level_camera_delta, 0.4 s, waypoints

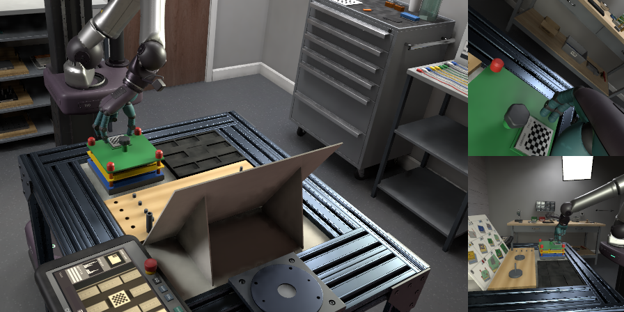R -258 697 1167, 2 100 0, -84 1 -54, 55, tips 15 12 124, 24 82 126, 6 82 126, -10 40 66, -21 39 60. Base. Camera 1643, 5 53 84, 100 -9 0

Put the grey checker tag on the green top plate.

R500489501500500500501t500500500i500500500m500500500r500500500l500500500 B500500500
